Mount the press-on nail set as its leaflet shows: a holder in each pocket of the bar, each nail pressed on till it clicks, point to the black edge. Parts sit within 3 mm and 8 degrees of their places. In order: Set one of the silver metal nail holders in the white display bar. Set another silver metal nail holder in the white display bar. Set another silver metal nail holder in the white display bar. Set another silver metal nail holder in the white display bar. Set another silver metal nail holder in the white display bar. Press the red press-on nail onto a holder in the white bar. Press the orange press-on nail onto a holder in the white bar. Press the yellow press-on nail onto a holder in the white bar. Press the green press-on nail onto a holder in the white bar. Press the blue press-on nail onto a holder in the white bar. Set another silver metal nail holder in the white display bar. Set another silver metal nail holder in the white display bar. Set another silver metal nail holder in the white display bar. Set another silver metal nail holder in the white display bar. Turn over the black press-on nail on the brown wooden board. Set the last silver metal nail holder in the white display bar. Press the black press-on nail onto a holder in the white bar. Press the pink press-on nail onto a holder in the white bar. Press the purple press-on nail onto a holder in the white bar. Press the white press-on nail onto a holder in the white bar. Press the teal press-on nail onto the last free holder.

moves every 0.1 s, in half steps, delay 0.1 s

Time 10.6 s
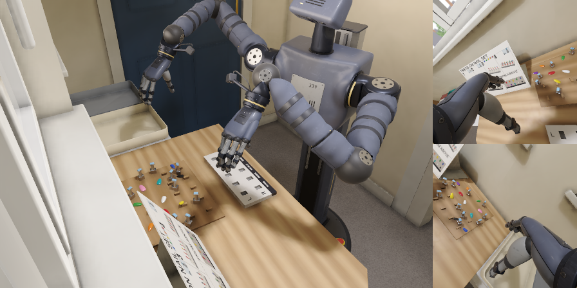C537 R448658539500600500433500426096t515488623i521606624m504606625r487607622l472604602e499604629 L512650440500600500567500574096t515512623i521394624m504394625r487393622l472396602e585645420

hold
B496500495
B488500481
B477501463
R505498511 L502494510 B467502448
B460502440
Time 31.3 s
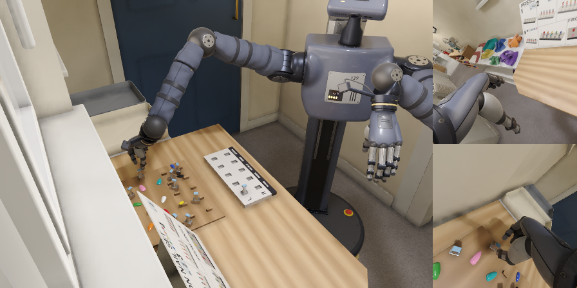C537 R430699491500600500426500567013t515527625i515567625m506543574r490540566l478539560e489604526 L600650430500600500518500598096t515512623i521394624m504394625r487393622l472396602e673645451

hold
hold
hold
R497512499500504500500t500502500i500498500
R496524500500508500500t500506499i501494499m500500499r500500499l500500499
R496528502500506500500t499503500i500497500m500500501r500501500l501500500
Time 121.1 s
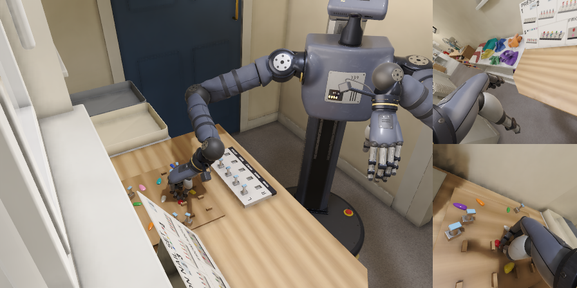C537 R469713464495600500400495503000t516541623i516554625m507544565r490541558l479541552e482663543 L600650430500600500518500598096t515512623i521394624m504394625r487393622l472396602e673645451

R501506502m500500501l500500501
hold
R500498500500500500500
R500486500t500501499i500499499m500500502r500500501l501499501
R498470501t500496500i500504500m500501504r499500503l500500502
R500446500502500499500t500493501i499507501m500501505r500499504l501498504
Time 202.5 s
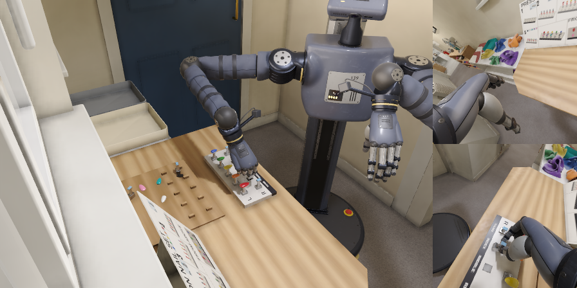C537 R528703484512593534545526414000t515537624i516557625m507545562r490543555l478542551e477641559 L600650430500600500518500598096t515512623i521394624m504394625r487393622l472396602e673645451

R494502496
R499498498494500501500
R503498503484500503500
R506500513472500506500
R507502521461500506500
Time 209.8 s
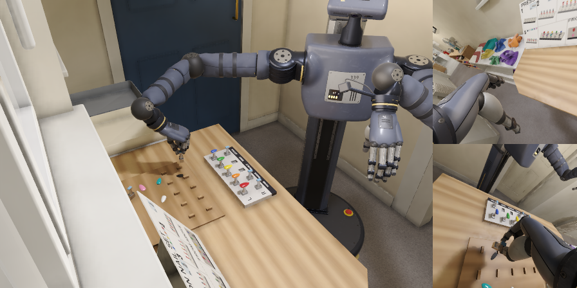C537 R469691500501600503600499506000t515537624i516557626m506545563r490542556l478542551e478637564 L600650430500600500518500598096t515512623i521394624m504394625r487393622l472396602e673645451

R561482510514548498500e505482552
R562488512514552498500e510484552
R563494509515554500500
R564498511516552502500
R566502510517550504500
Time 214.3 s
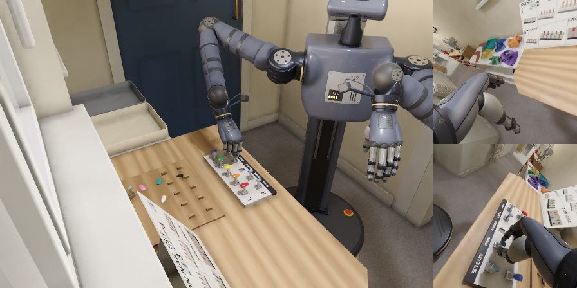C537 R515703512500600501542501409010t516530624i516565626m506544566r490542558l478541553e495618602 L600650430500600500518500598096t515512623i521394624m504394625r487393622l472396602e673645451

R474466492500508500500t499499500m500500504r500500504l500500503
R458472484500518500500m500501504r500500504l500501503
R444480477500526500500m500500502l500500502
R429486472503534501500m500500502r500500502
R418490468503542501500m500500502r500500502
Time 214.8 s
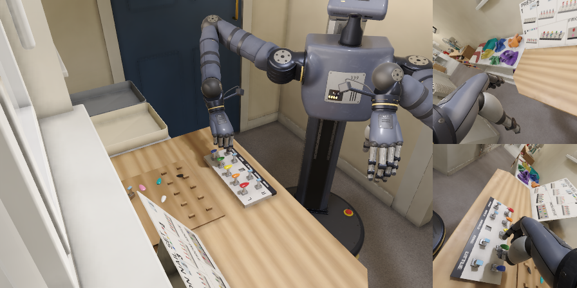C537 R504695508500600501527501404013t515528624i515567626m507544572r490541564l478540558e496616602 L600650430500600500518500598096t515512623i521394624m504394625r487393622l472396602e673645451

R408494464501550502500l501500501e484496474
R399498459501554502500m500500502r500499501
R398502457501552502500
R405508457501544502500l500499501
R421514465501528502500
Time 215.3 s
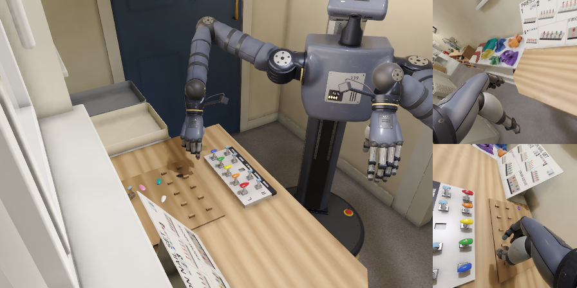C537 R478695498501600503481503402013t515528624i515567626m507544574r490540566l479540559e489617592 L600650430500600500518500598096t515512623i521394624m504394625r487393622l472396602e673645451

R439518475501514502500
R463522486
R482524495
R495514498
hold
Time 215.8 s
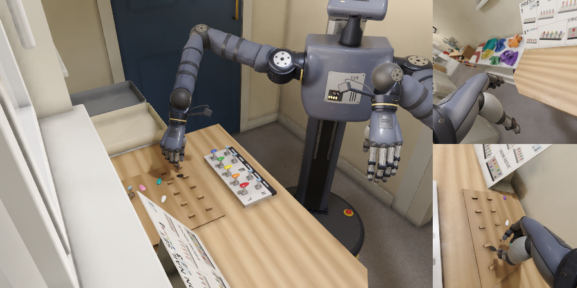C537 R466700493501600504471504404013t515528624i515567626m507544574r490540566l478539559e486621587 L600650430500600500518500598096t515512623i521394624m504394625r487393622l472396602e673645451

R500500500
hold
R500504500t500504500i500494500
R498522501500496500500t500505500i500493500
R498540501500492500500t500505500i500492499
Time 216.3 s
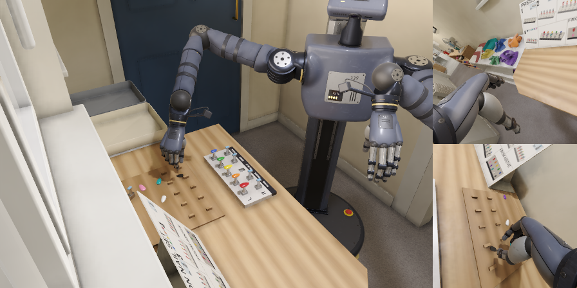C537 R466702493501600503473503404007t515531624i515562626m507544574r490540566l478539559e485621586 L600650430500600500518500598096t515512623i521394624m504394625r487393622l472396602e673645451

R497546499t500505500
R499542498t500502499i500496499
R499528498t500506498i501493498m500500498r500501498l501500499
R500516500t500501500i500499500m499500500r500501500l501500500
R500512500t500504499i500497499m500500499r500500499l500500499
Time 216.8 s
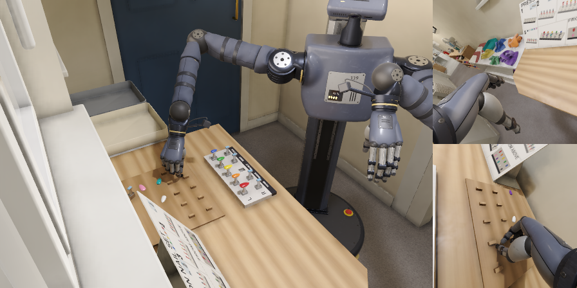C537 R465712492501600503475504403000t515537623i516554624m506544573r490540565l479539559e483624582 L600650430500600500518500598096t515512623i521394624m504394625r487393622l472396602e673645451

R500510500t501507498i501494498m500500497r500500497l500500497
Rt500499501i499503501m500500501r500500501l500500501
R500502500m500500502r500500502
R501502502498500501500t500496501l500500502
R502502504496500502500
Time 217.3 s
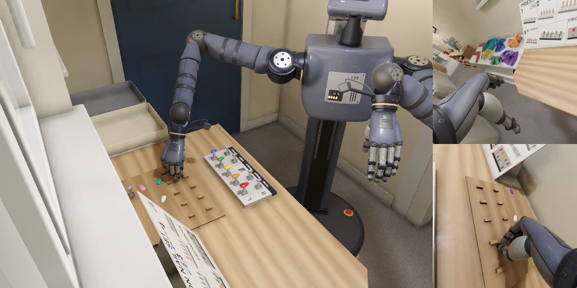C537 R465713492501600503475503403000t515536624i516557625m506544574r490540566l478539560e483624582 L600650430500600500518500598096t515512623i521394624m504394625r487393622l472396602e673645451

R503502507500500500500t500499500i500501500
R503502507
R501500506494500501500
R501498508485500505500
R502498510481500506500
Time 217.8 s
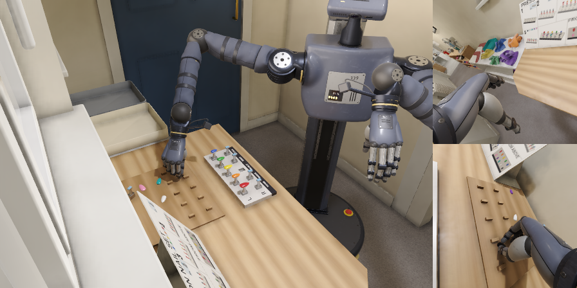C537 R465713494499600497475497403000t515535624i516558625m506544574r490540566l478539560e484622584 L600650430500600500518500598096t515512623i521394624m504394625r487393622l472396602e673645451

R504498509480500504500
R503498507484500503500
R501498508490500502500
R501496508492500501500
R502496510492500501500
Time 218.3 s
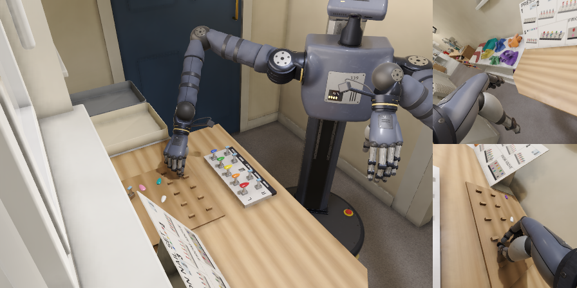C537 R466713496496599484475483405000t515535624i516558625m506544574r490540566l478539560e487623590 L600650430500600500518500598096t515512623i521394624m504394625r487393622l472396602e673645451

R502496510495500502500
R502496510495500502500
R504498509
R505500511
R505502511
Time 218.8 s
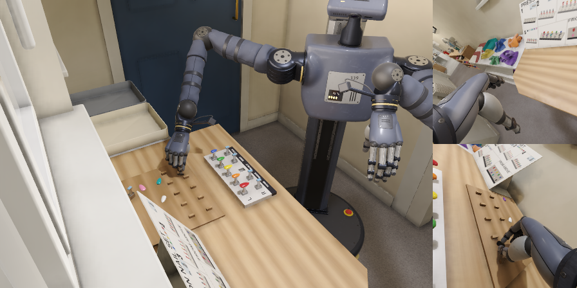C537 R467712498494598480475479405000t515535624i516558625m506544574r490540566l478539560e489625594 L600650430500600500518500598096t515512623i521394624m504394625r487393622l472396602e673645451

R502498510
R501482506
R498466501504500498500
R498466496510500498500e498428461
R501478493516500497500e496430445
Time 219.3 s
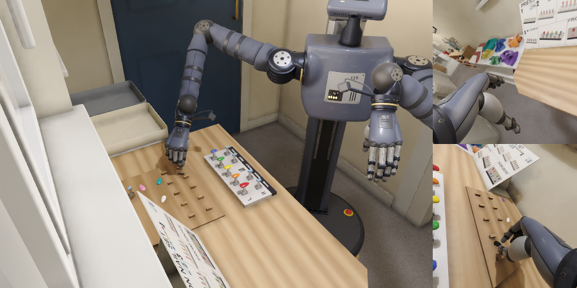C537 R467707500495599484475483405001t515535624i516558625m506544574r490540566l478539560e489614591 L600650430500600500518500598096t515512623i521394624m504394625r487393622l472396602e673645451

R501484493518500496500e497438444
R501480493517500495500e501456462
R499468494511500495500e505486498
R499466494505500498500e506500515
R498478496e504500509
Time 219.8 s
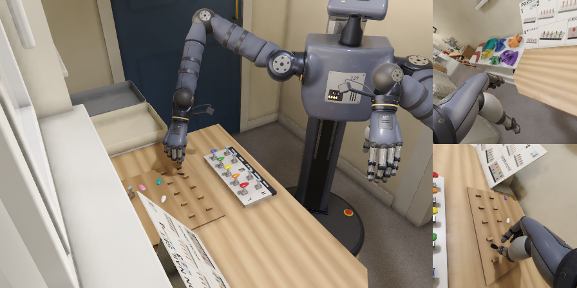C537 R467700498499600496475496403001t515535624i516558625m506544574r490540566l478539560e490605585 L600651430500600500518500598096t515512623i521394624m504394625r487393622l472396602e673645451

R500494500e501500502
hold
hold
R497514497498494501500t500501500i500499500
R495526493498488501500t501505499i501495499m500500499r500500499l501500499
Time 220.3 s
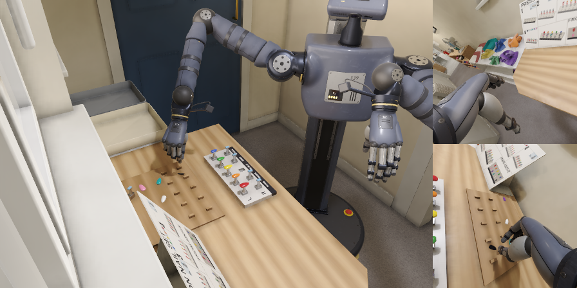C537 R466700498498600496477495403000t515535624i516558625m506544574r490540566l478539560e489607585 L600650430500600500518500598096t515512623i521394624m504394625r487393622l472396602e673645451

R495532493497486499500t500502500i500498500m500499500r500500499l501500500
R495534498497488499500t500503499i500497499
R497534499500492500500t500499501i500501501r500500501
R500534500t500502499i500497499r500501500
R502532499t500506498i501493498m500500497r500500497l500500498
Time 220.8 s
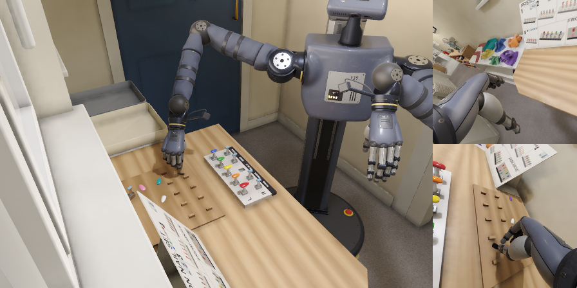C537 R465709497499600495485495401000t515538624i516554625m506543574r490540566l479539560e486617585 L600650430500600500518500598096t515512623i521394624m504394625r487393622l472396602e673645451

R502526499t500499500i500501500m500501500r500499500l500501500
R502516499r500500501l500500501
Ri500504501
hold
Rt500499501
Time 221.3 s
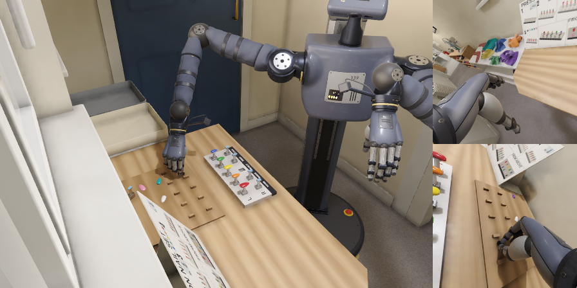C537 R466713497499600495485495401000t515538624i517556625m506544574r490540566l479539560e485618584 L600650430500600500518500598096t515512623i521394624m504394625r487393622l472396602e673645451

Ri499501500
hold
hold
hold
hold
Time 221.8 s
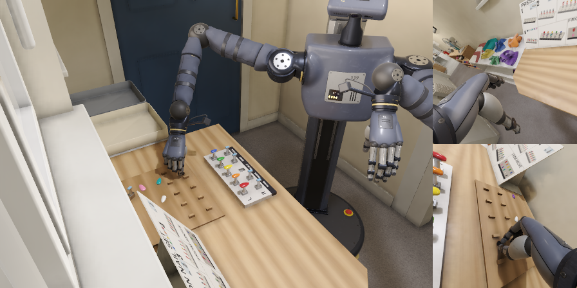C537 R466713497499600495485495401000t515538624i516556625m506544574r490540566l479539560e485618584 L600650430500600500518500598096t515512623i521394624m504394625r487393622l472396602e673645451

hold
R500502500t499499501i499501501
Rt499498500
R498502501500508500500
R496496495496516502500i500499500
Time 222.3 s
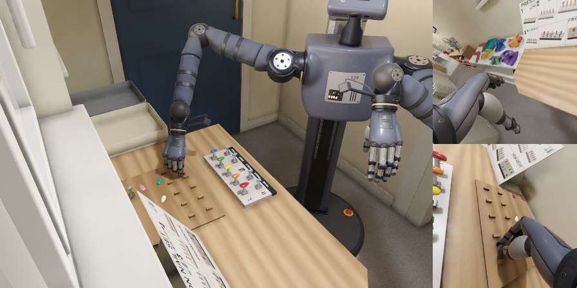C537 R465713497499600495483495402000t515537625i516557626m506544574r490540566l479539560e485617583 L600650430500600500518500598096t515512623i521394624m504394625r487393622l472396602e673645451

R502500499498512501500t500501500i500499499
R507504501
hold
Rt501501500
hold
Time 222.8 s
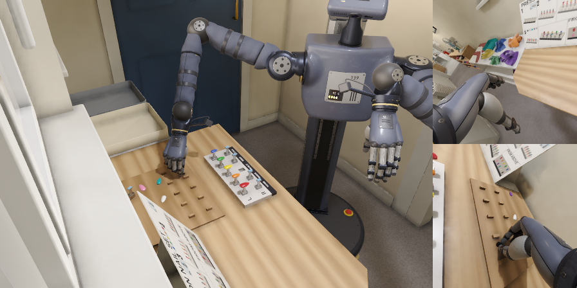C537 R466713497499600494478494403000t515537625i516557625m506544574r490540566l479539560e485612578 L600650430500600500518500598096t515512623i521394624m504394625r487393622l472396602e673645451

hold
R500482500t500495500i499504500
R500462500t500495499
R501444502i500503500
R502434504t500499500i500501500
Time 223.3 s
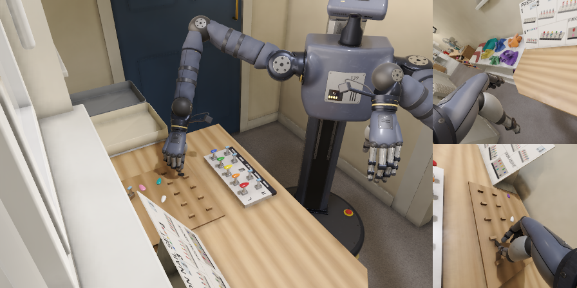C537 R466706497498600494478494403004t515533624i516560625m506544574r490540566l479539560e487610583 L600650430500600500518500598096t515512623i521394624m504394625r487393622l472396602e673645451

R501438502502500499500
R500450500
R499472498
hold
R500500500
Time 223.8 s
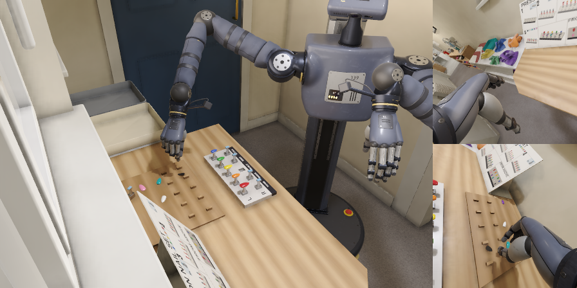C537 R466695497499600495478495403004t515533624i516560625m506544574r490540566l479539560e490608588 L600650430500600500518500598096t515512623i521394624m504394625r487393622l472396602e673645451

hold
R502502499t500504500i500496500
R502516490508506499500t500504499i500496499l500500499
R502532484517510495500t500503500i500497500
R502548484519508494500t500503499i500497499
R501554488514506498500t501506498i501494498m500499498r500500498l500500499e479512452
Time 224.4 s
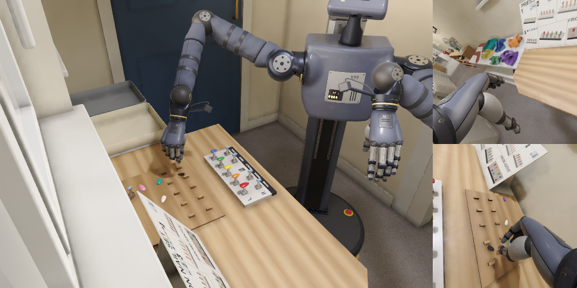C537 R466700495501600503473503404000t515537624i516556625m506544574r490541566l479539559e487608580 L600650430500600500518500598096t515512623i521394624m504394625r487393622l472396602e673645451

R501552497508504499500t500501500i500499500m500499500r500499500l500500501e484516468
R503544501t500503499i500497499m500500499r500500499l501500500
R502530499t500506498i501493498m500500497r500500497l501500497
R500516500t500497501i500503501m500500501r500500501l501500500
R500510500t500501500i500500501m500500501r500500501l500500501
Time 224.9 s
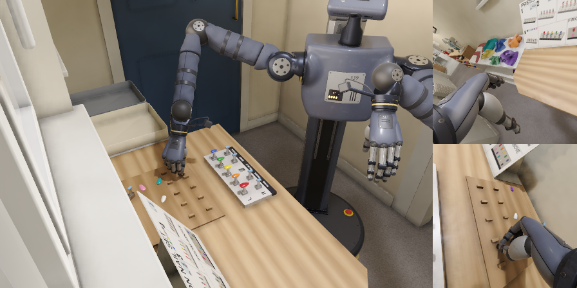C537 R466712494503600508471509405000t515541623i517552624m506543572r490540564l479539557e483612574 L600650430500600500518500598096t515512623i521394624m504394625r487393622l472396602e673645451

R500510500t501505498i501495498m500500499r500501499l500501499
R499506503t500499501i500502500m500500501r500500501l500500501
R500504504t500498501i499504501
R501506506
R501506508498500501500t500497501
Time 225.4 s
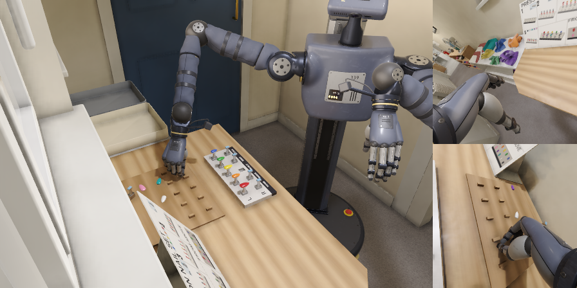C537 R466713495503600508471508405000t515540624i516556625m506543574r490540566l479539559e483613574 L600650430500600500518500598096t515512623i521394624m504394625r487393622l472396602e673645451

R500504511489500505500
R500502511479500507500i500499500
R502502510476500506500t499498501
R504502509478500505500
R505502507485500505500
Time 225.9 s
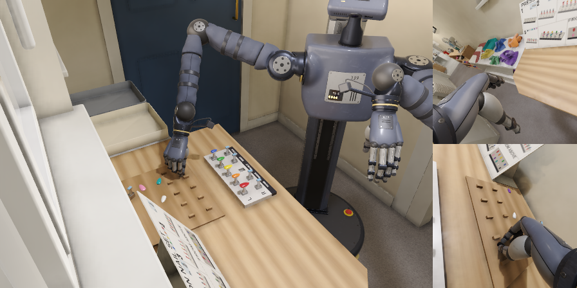C537 R466713496497600493471493405000t515537625i516557626m506543574r490540566l479539560e485617584 L600650430500600500518500598096t515512623i521394624m504394625r487393622l472396602e673645451

Rt500499500i500499499
hold
Ri500499499
Rt501499500
hold
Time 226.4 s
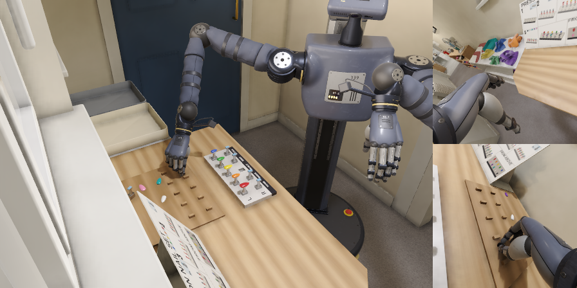C537 R467713497496599489471488405000t514537624i516556625m506543574r490540566l479539560e486619586 L600650430500600500518500598096t515512623i521394624m504394625r487393622l472396602e673645451

Ri500499500
Ri500501500
R500502500505500498500t501504499i500497499m500500499r500500499l500500499
R499502498514500496500t501507498i501494498m500500497r500500497l500500498
R498502495521500493500l501500497
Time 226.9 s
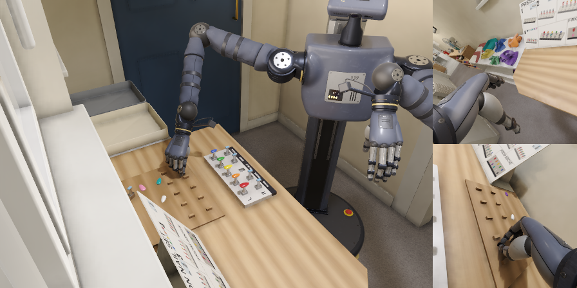C537 R467714497497600492471491405000t515539624i516556625m507543574r490540565l479539559e485616582 L600650430500600500518500598096t515512623i521394624m504394625r487393622l472396602e673645451

R498502495525500493500t501506498i501493498m500500497r500500497e493458435
R499502494522500495500t501507498i501492498m500500497r500500497l501501497
R501502497511500495500t501505498i501494498m500500497r500500497
Ri501495498m500500497r500500497l500500498
Ri501496498m500500497r500501498l500501498
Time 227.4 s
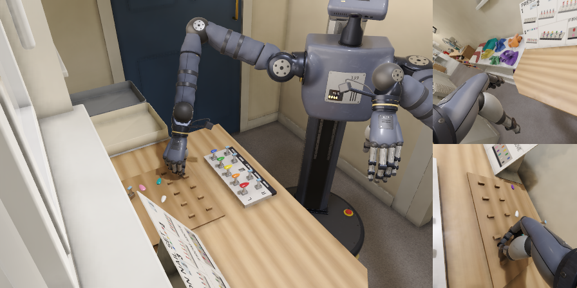C537 R467714496502600508471508405000t515539624i516555625m507544569r490540561l479540555e484610573 L600650430500600500518500598096t515512623i521394624m504394625r487393622l472396602e673645451

Rm500500497
Rm500501498r499501499l500501499
Rt501505499r499501499
Ri500496499
Ri500497499
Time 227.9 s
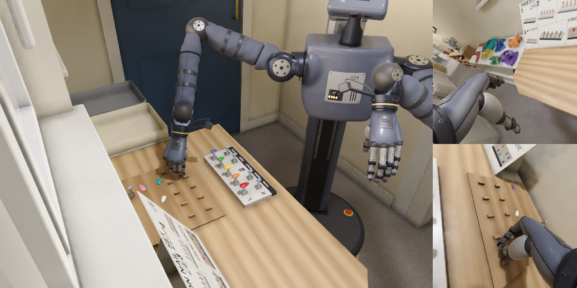C537 R467714496502600507471508405000t515539624i516555625m507545565r490541558l478541553e484610573 L600650430500600500518500598096t515512623i521394624m504394625r487393622l472396602e673645451

Rt500504499
Rt501504499m500500501
Rr500500501l500500501
R499502503496500502500
R501500506489500505500
R500498511481500506500
